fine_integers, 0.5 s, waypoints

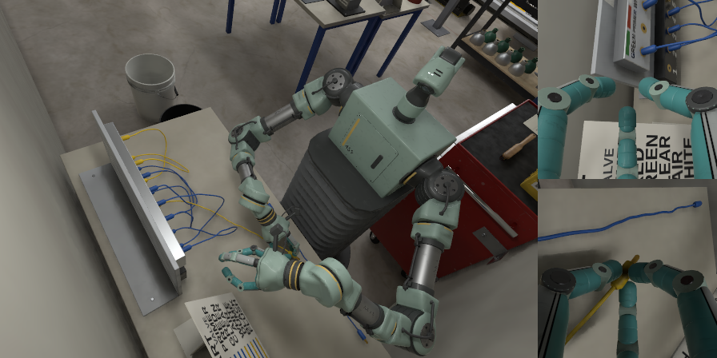R 364 101 57, -29 72 -63, 69 62 39, 10, tips 0 -14 146, 8 5 144, -13 8 147. L 614 76 295, 52 -69 -50, -85 -41 -32, 26, tips 0 21 147, 18 -10 146, -18 -11 147. Base. Camera 787 238 1018, -44 -35 -83, -81 55 20
36400,10065,5730,-7875,-22859,-8656,1042,0,-1428,14567,836,512,14437,-1322,819,14663,61424,7632,29471,19932,-15266,13973,2618,0,2081,14662,1834,-1050,14626,-1848,-1065,14675,0,0,0

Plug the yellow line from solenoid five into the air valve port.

38190,5452,10572,-7872,-22852,-8664,625,0,-1195,14459,815,492,14434,-1011,495,14472,61402,7585,29480,19941,-15282,13966,2753,0,2159,14676,1845,-1051,14622,-1872,-1085,14686,-10,47,2
